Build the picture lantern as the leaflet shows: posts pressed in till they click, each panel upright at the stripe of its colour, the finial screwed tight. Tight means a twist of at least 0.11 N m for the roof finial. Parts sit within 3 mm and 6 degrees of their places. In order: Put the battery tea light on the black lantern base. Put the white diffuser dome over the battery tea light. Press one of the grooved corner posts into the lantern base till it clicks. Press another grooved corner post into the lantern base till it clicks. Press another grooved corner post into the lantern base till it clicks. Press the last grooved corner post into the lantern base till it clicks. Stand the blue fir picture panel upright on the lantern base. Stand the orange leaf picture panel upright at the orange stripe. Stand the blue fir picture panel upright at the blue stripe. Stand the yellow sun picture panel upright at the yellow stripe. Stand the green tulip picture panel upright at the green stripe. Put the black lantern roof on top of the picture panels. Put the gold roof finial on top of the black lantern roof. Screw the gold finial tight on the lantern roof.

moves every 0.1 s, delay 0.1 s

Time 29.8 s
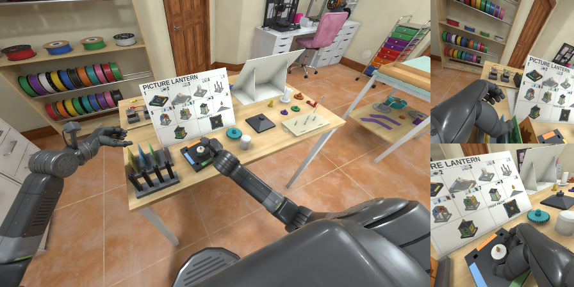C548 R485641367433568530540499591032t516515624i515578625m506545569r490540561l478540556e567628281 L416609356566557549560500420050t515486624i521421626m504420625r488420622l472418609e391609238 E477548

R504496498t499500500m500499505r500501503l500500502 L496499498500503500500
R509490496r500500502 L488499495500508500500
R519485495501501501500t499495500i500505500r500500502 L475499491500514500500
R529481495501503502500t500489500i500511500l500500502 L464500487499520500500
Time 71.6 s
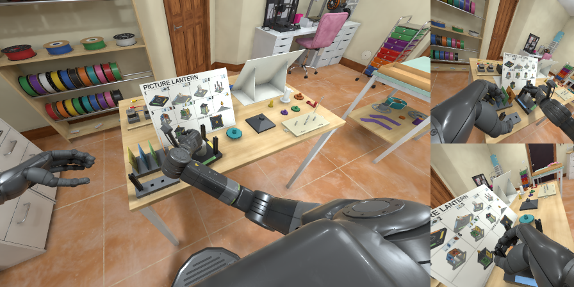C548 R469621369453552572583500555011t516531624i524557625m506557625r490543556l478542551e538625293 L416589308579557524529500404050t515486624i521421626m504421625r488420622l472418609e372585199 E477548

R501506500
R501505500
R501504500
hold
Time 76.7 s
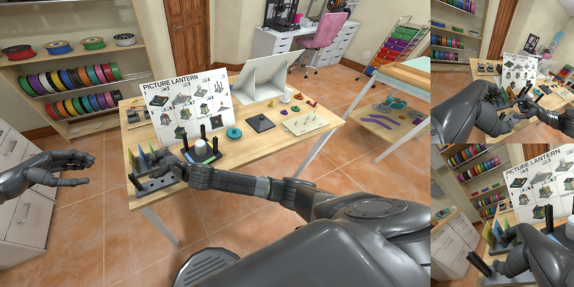C548 R440627328417553481476497597035t515522625i523572626m507572625r490541566l479539559e564615307 L416589308579557524529500404050t515486624i521421626m504421625r488420622l472418609e372585198 E477548

R493505495500490500500e498488514
R498501499
hold
hold
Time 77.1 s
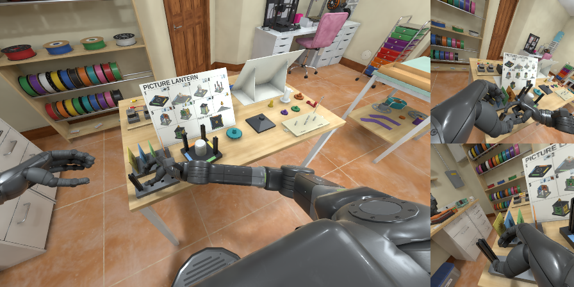C548 R437630326420553470464497593035t515522625i523572626m507572625r490541566l479539559e563612310 L416589308579557524529500404050t515486624i521421626m504421625r488420622l472418609e372585198 E477548

hold
R495503498
R490507496
R485510493
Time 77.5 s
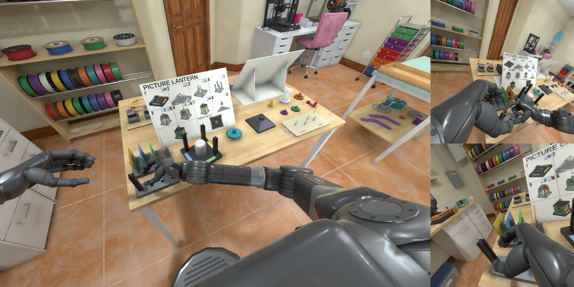C548 R435631325420553470464497593035t515522625i523572626m507572625r490541566l479539559e561613310 L416589308579557524529500404050t515486624i521421626m504421625r488420622l472418609e372585198 E477548

R485510494
R486509494
R489508495t500504500i500496500m500498500
R493505497t500506500i500494500m500495500
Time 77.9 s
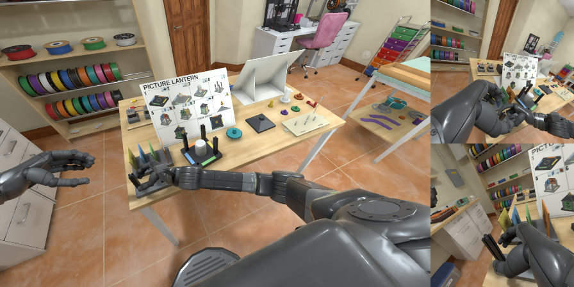C548 R430635323420553470464497593034t515523625i523571626m507571625r490541566l479539559e555616307 L416589308579557524529500404050t515486624i521421626m504421625r488420622l472418609e372585199 E477548

Rt500506500i500494500
Rt500505500i500494500m500495500
R501499500t500505500i500494500m500495500
Rt500504500i500494500m500495500
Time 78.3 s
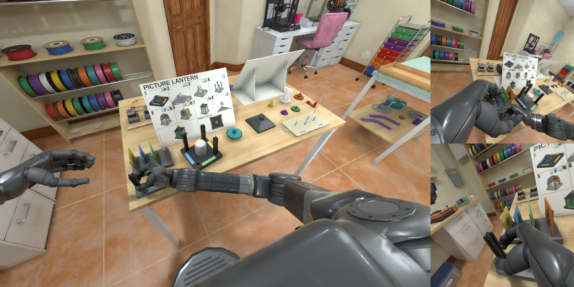C548 R429636323420553470464497593019t515530625i523563626m507565625r490541566l479539559e554617307 L416589308579557524529500404050t515486624i521421626m504421625r488420622l472418609e372585199 E477548

Rt500505500i500494500m500495500
Rt500505500i500494500m500495500
Rt500500499i500499499m500495500
Rt500504499i500496499m499499500
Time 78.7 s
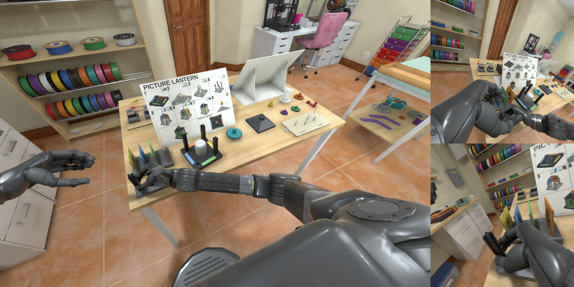C548 R429636323420553471464497593013t515531625i524559626m507560626r490541566l479539559e554617307 L416589308579557524529500404050t515486624i521421626m504421625r488420622l472418609e372585199 E477548

Rt501510497i499495498m499498499r500500499
Rt501515496i499493498m499497498r500500497l500500497
R501494500t501516495i498491497m500495497l501500497
R501484500r500500497
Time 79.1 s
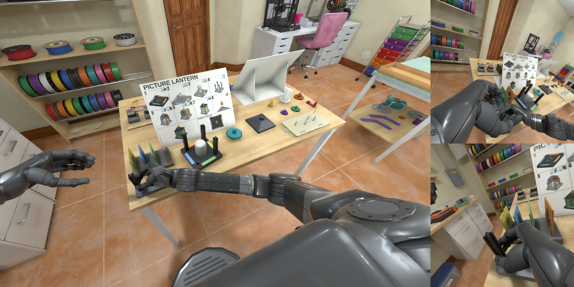C548 R429635322420553470464498593012t515533625i524559626m506560625r490541564l479539557e554617307 L416589308579557524529500404050t515486624i521421626m504421625r488420622l472418609e372585199 E477548

R506477502500503501500r500500497l501501498
R515478506500510500500l501501498e507504494
R525484510500517500500t502514496r500500497l500500498e511512483
R532488513500522500500r500500497l500500498e512517474
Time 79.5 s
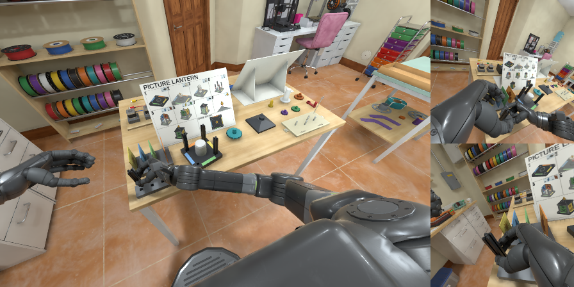C548 R433627325417553480475497597011t514533624i524559626m506560625r490541561l479540554e557618305 L416589308579557524529500404050t515486624i521421626m504421625r488420622l472418609e372585198 E477548

R535493514500524500500e510519469
R536494515500525500500t503515496r500501497l500501498e507518469
R535495515501526500500e503516470
R534496515500526500500e500515472
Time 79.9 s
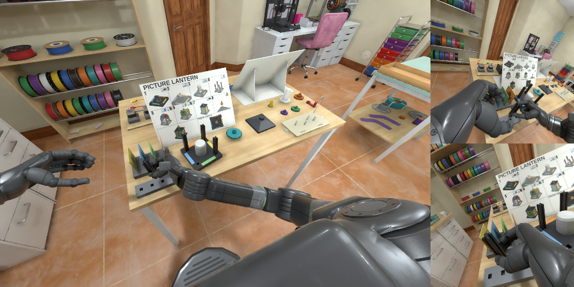C548 R447625331416553507507497600011t514533625i524558626m506560625r490541557l479541552e560625294 L416589308579557524529500404050t515486624i521421626m504421625r488420622l472418609e372585199 E477548

R534498515500526501500r499501499l500501499e497513473
R533500515500525501500e496511475
R533502515500525500500e494509477
R533503515500526500500e491508479
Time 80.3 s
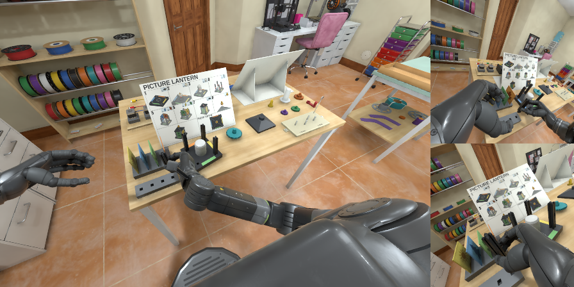C548 R460624338422552535540497592011t515533625i524559626m506560625r490542556l478542551e559629284 L416589308579557524529500404050t515486624i521421626m504421625r488420622l472418609e372585199 E477548

R533506515500526500500e490508481
R532507516500526500500e488507483
R531507516500525500500e487505486
R531508516500524500500e486504489
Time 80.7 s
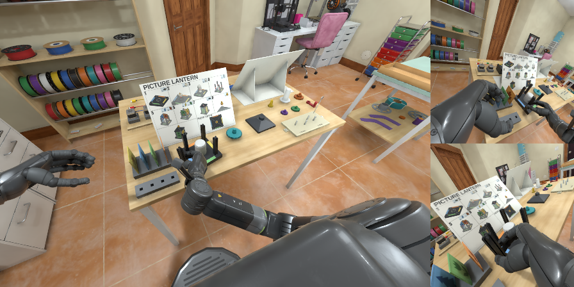C548 R473627345439552559568497573011t515533625i524559626m506560625r490542556l478542551e555631278 L416589308579557524529500404050t515486624i521421626m504421625r488420622l472418609e372585199 E477548

R527507514500522500500e487503492
R521506511500517499500
R513503507500511499500
hold
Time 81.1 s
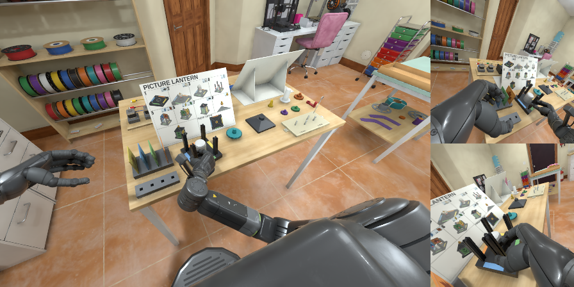C548 R482629350455553572583497555011t515533625i524559626m506560625r490542556l478542551e552632275 L416589308579557524529500404050t515486624i521421626m504421625r488420622l472418609e372585199 E477548

hold
hold
R501499500500500501500
R501499500499499504500
R502500501498499507500
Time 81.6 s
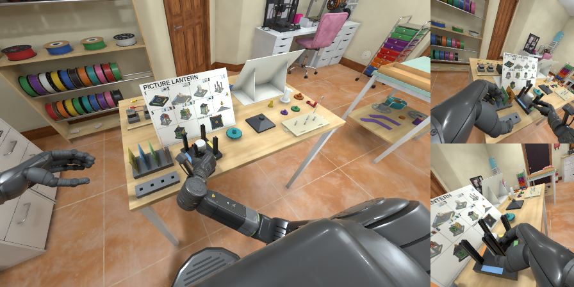C548 R482629350454552572584498554011t515533625i524559626m506560625r490542556l478542551e552632275 L416589308579557524529500404050t515486624i521421626m504421625r488420622l472418609e372585199 E477548

R502500501
hold
R501502500
R500504500
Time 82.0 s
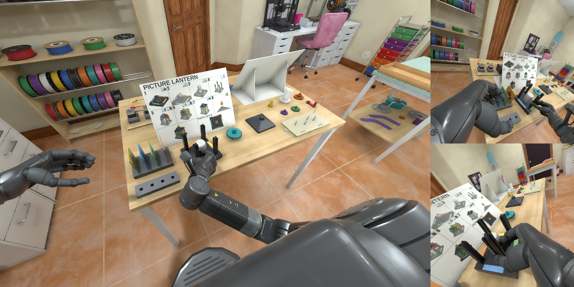C548 R483629350452551571584503555011t515533625i524559626m506560625r490542556l478542551e552632274 L416589308579557524529500404050t515486624i521421626m504421625r488420622l472418609e372585199 E477548

R501506501
R501506501
R501506501
R501506500
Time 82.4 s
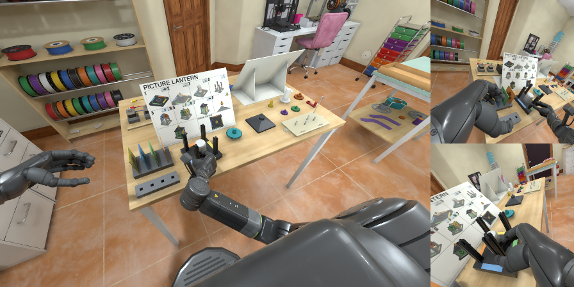C548 R483632350452551571584503555011t515533625i524559626m506560625r490542556l478542551e553633273 L416589308579557524529500404050t515486624i521421626m504421625r488420622l472418609e372585199 E477548

R501506500
R501506500
R501505500
R501505500
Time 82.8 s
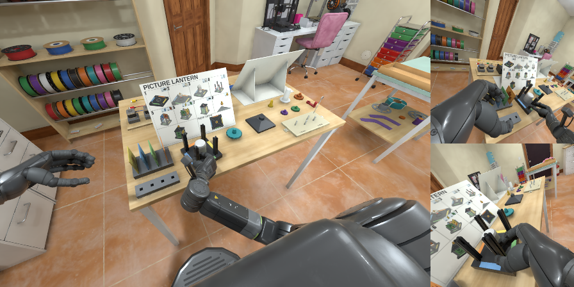C548 R483634350452551571584503555011t515533625i524559626m506560625r490542556l478542551e553633273 L416589308579557524529500404050t515486624i521421626m504421625r488420622l472418609e372585199 E477548

hold
R501503501
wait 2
R501500501
R501498501
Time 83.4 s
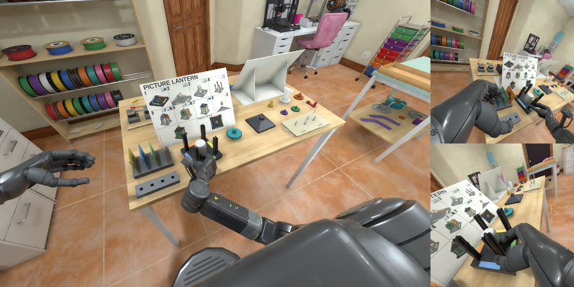C548 R483635350451550571584503555011t515533625i524559626m507560625r490542556l478542551e554633273 L416589308579557524529500404050t515486624i521421626m504421625r488420622l472418609e372585199 E477548

R501497501
hold
hold
hold
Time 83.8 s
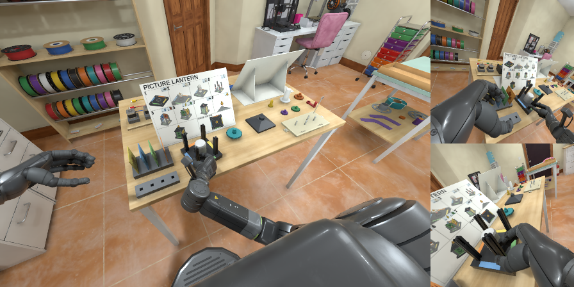C548 R483634350452551571584503555012t514533625i523559626m506560625r490542556l478542551e553633272 L416589308579557524529500404050t515486624i521421626m504421625r488420622l472418609e372585199 E477548

R501499500t502508498i499496499m500497499
R501500499t501500500i501500500m500499500
Rt500499500i500501500m500501500
Rt500499500i500502500m500502500
R501500500t500498500i499502500m500502500
Rt500497500i500503500m500503500e503499503
Rt500493499i500509499m500508500r500499504l500498502
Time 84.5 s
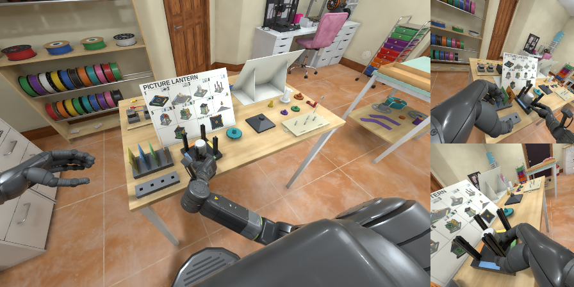C548 R483635350452551571584503555017t515530625i523561626m507562625r490542556l478542551e554633273 L416589308579557524529500404050t515486624i521421626m504421625r488420622l472418609e372585199 E477548

Rt500493499i500509499m500509500l501498503
Rm500505500r500497504l501498505
Rr500499505l500500504
Rl500500502
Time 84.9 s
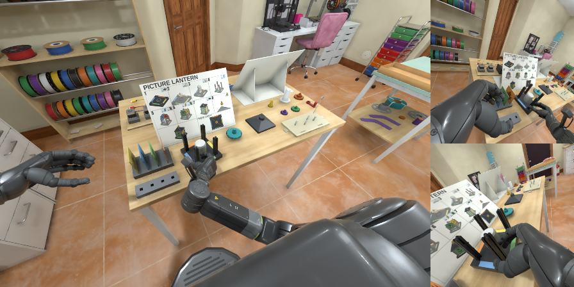C548 R483635350451551571584503555032t514523624i523570625m507570625r490540561l479539555e554633273 L416589308579557524529500404050t515486624i521421626m504421625r488420622l472418609e372585199 E477548

R504497497t501500500r500501503l500500502
R508492490r500500502
R512486483500498498500t500505500i500496500m500495500r500500502l501499503
R512480478499494495500
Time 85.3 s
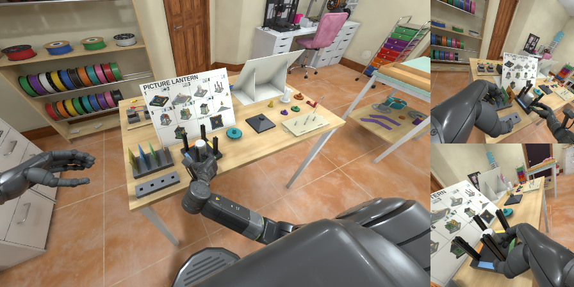C548 R485633347452551571584503555032t515523624i523571625m507570625r490540565l478539558e556633271 L416589308579557524529500404050t515486624i521421626m504421625r488420622l472418609e372585199 E477548

R507479479497488489500t500504500i500495500m500495500
R498480484495481483500t500504500i500495500m500495500e511496517
R490482489494476479500i500495500e505494528
R487482492493474477500t500504500e498492533
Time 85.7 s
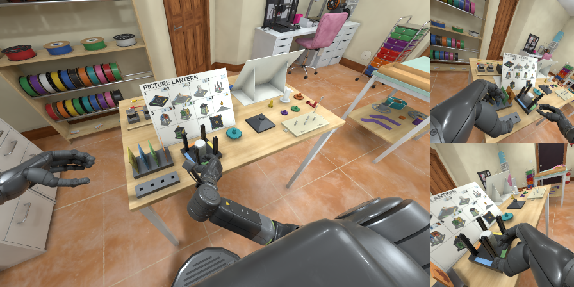C548 R485625339449562559571493570020t515529624i523564625m507563625r490540566l479539560e561631276 L416589308579557524529500404050t515486624i521421626m504421625r488420622l472418609e372585199 E477548

R485483492493474476500t500503499m500498499r500500499l500501499e493490533
R484484494494474477500t500501500m499500500r500501500l500501500e490488535
R483487496496473478500t500501500i500499500m500499500
R481489499497472478500t501505499i500497499m500497499r500500498l500500499
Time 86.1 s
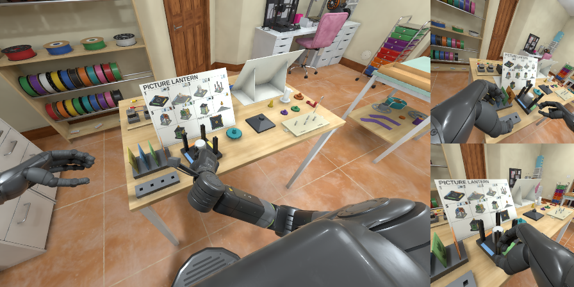C548 R480620335455582536539482590015t515532624i523562625m506561625r490540566l479539559e558627289 L416589308579557524529500404050t515486624i521421626m504421625r488420622l472418609e372585199 E477548

R480492501498471479500t500500501i501500500m500501500r500499500l500499500
R478494503499471480500i500501500
R477496505500470481500r500500501l500500501e492480533
R475497507501469482500t500499500e492478533
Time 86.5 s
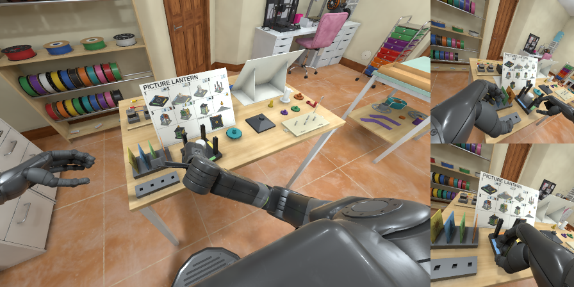C548 R472618335470594519496479598014t515532625i524561625m506562625r490540566l478539559e553620302 L416589308579557524529500404050t515486624i521421626m504421625r488420622l472418609e372585199 E477548

R476498508502469484500e493478530
R475499508503469485500e492479526
R475499507505469486500e492478524
R474499506506468488500e492478522
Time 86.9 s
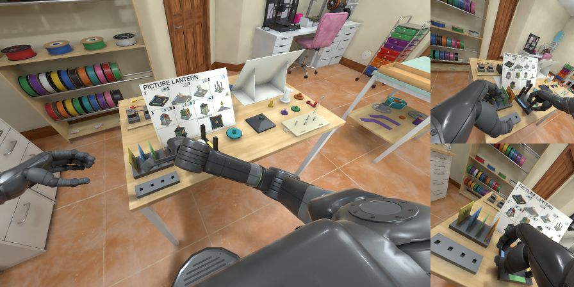C548 R462618337487598512452483586015t515532625i523561625m506562625r490540566l478539560e550612313 L416589308579557524529500404050t515486624i521421626m504421625r488420622l472418609e372585198 E477548

R475499506507468489500
R475499506508468490500
R475499506510468492500
R475500506511467493500
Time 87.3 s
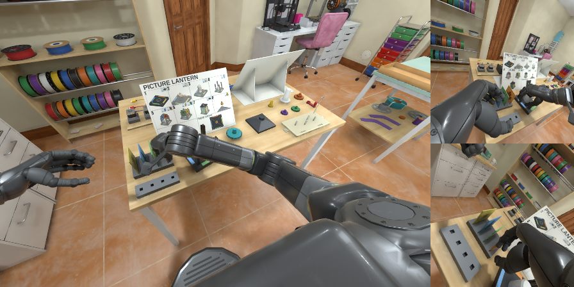C548 R452618340496598518418486556015t515532625i523561625m506562625r490540566l478539560e547603320 L416589308579557524529500404050t515486624i521421626m504421625r488420622l472418609e372585198 E477548

R475500506512467495500
R475500505512467496500
R475500505513468498500
R476500505515468499500
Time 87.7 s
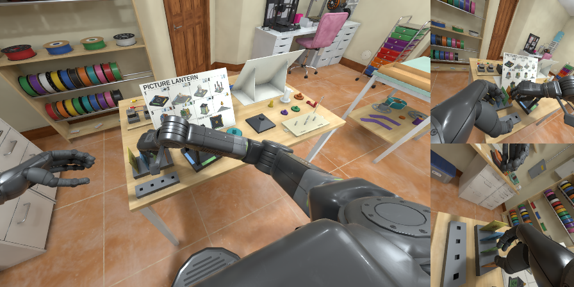C548 R442618343493595532401489512015t515532625i523561625m506562625r490540566l478539560e544596325 L416589308579557524529500404050t515486624i521421626m504421625r488420622l472418609e372585198 E477548

R477500505516469501500
R478500505516470502500
R481500505513473502500
R486500504510480501500
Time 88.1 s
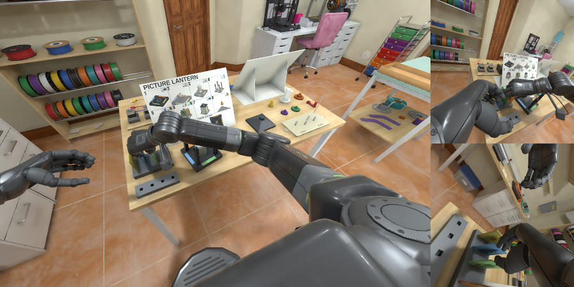C548 R432618346477586545405491469015t515532625i523561625m506562625r490540566l478539560e541591328 L416589308579557524529500404050t515486624i521421626m504421625r488420622l472418609e372585198 E477548

R492499503506488501500
R497499501503494501500
R500499500
hold
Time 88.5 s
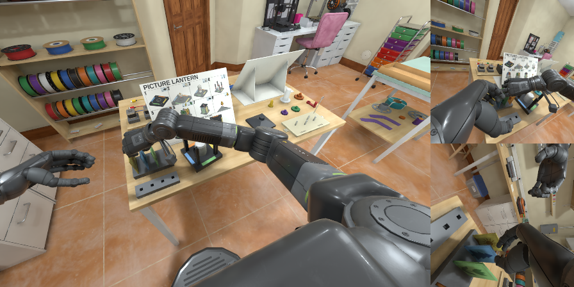C548 R429618347469583547411493454015t515532625i523561625m506562625r490540566l478539560e540589328 L416589308579557524529500404050t515486624i521421626m504421625r488420622l472418609e372585198 E477548

hold
hold
R498504502
R494510506500501500500
R492516508
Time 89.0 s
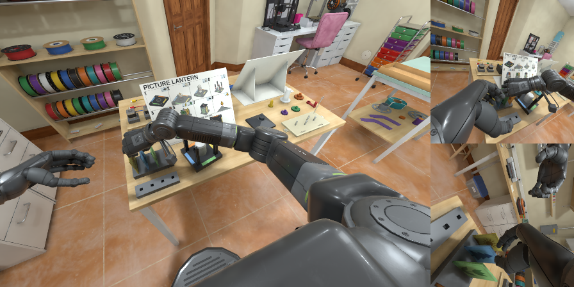C548 R428619347469583547411493455015t515532625i523561625m506562625r490540566l478539560e539590328 L416589308579557524529500404050t515486624i521421626m504421625r488420622l472418609e372585198 E477548

R493516509
R495515508
R496511508t500504500i500498500m500498500
R498507505t500506500i500496500m500496500
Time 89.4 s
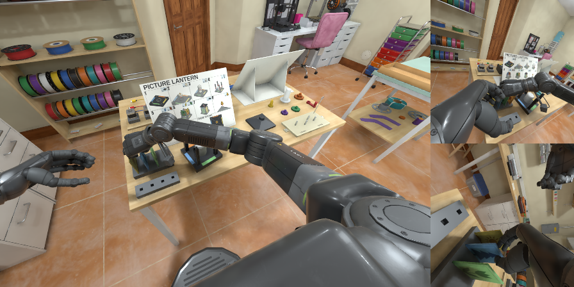C548 R425626351470583547411493455015t515532625i523561625m506562625r490540566l478539560e536591327 L416589308579557524529500404050t515486624i521421626m504421625r488420622l472418609e373585198 E477548

R499503502m500496500
Rt500505500i500496500m500496500
Rt500505500i500496500m500496500
Rt500505500i500496500m500496500
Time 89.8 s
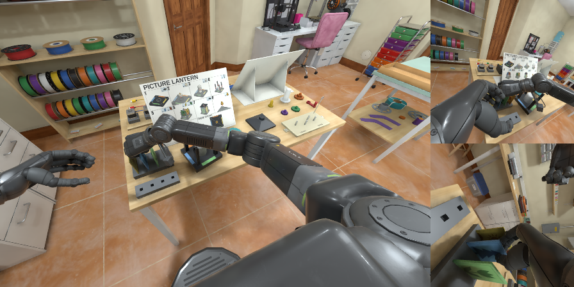C548 R424627352470583547411493455004t515538625i523557625m506557625r490540566l478539560e535592326 L416589308579557524529500404050t515486624i521421626m504421625r488420622l472418609e372585198 E477548

Rt500501499i500495500m500495500
Rt500502499i500498500m500499500
Rt501516495i499495498m500495497r500500499l501500499
Rt503529488i497490495m499490494r500500497l501500497
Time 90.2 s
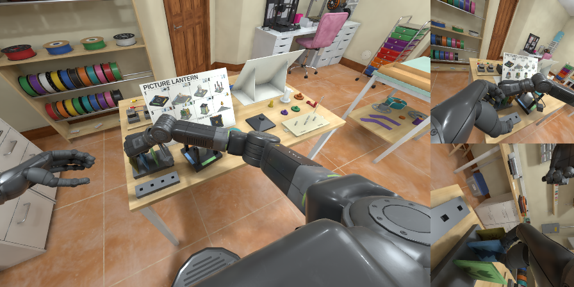C548 R424627352470583547411493455001t515539625i524554626m506555626r490540566l478539560e535592326 L416589308579557524529500404050t515486624i521421626m504421625r488420622l472418609e372585198 E477548

Rt505536481i496485492m499485491
Ri496484492r500500497l501500497
Rt506533482i497483492m501483490r500500497l501500497
R501498499
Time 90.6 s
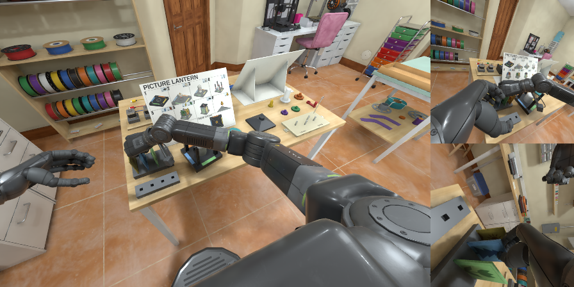C548 R424627352470583547411493455000t512542624i520554625m501555625r490540562l479539556e535592326 L416589308579557524529500404050t515486624i521421626m504421625r488420622l472418609e372585198 E477548

R501497498r500500497l500500498
Rr500501497l500500498
hold
Rt507533482i503482492r500501498l500501498
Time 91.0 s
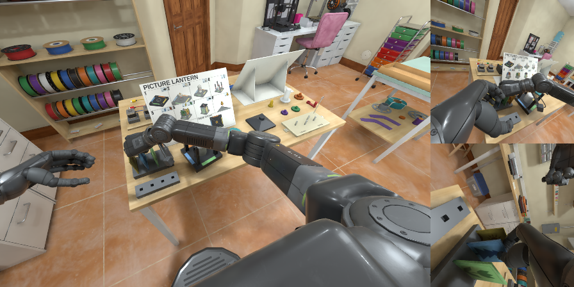C548 R424627352470583547411493455000t513542624i517554625m503555625r490540559l479539553e535592326 L416589308579557524529500404050t515486624i521421626m504421625r488420622l472418609e372585198 E477548

hold
hold
R501489500r499501499l500501499
R501478500
R504465500500499500500
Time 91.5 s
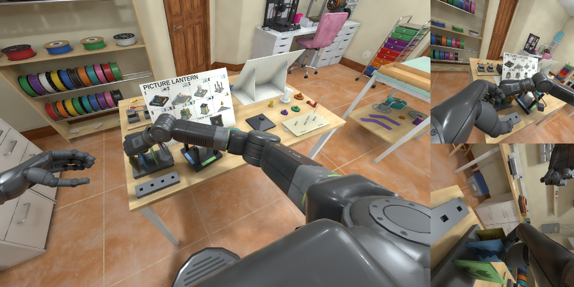C548 R424623352470583547411493455000t512543624i517554625m503555625r490541557l478541551e535590327 L416589308579557524529500404050t515486624i521421626m504421625r488420622l472418609e372585198 E477548

R508458500500498500500t506533483r500501499l500501500
R513450502500497500500t504533483i503480491m501486492
R518446503500496500500
R527448504500495500500
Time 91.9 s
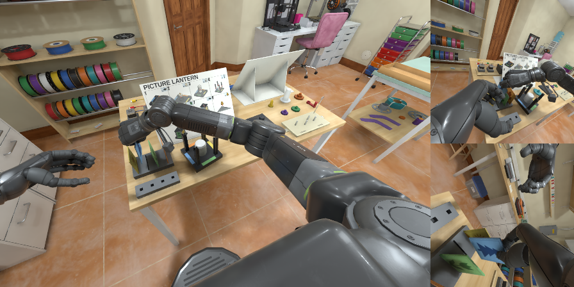C548 R428606353468583546413493452000t515542625i520553625m509553624r490542556l478542551e538582331 L416589308579557524529500404050t515486624i521421626m504421625r488420622l472418609e373585198 E477548

R537455505500494500500t502534482i500484493m496485491r500501499e529478511
R548469507499494500500
R556482509499494500500t503535481i498487494
R560493510499494500500i494494497m497483490
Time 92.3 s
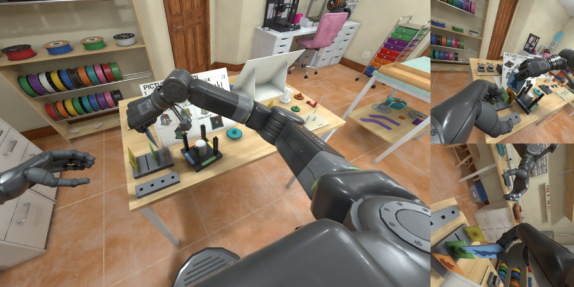C548 R445592355464583543417493445000t512542624i527550624m507555625r490543556l478542551e552577334 L416589308579557524529500404050t515486624i521421626m504421625r488420622l472418609e372585198 E477548

R560498510500495500500
R559500509500495500500t507534482i495491496
R557501508499495499500i496486494
R546500507499496500500
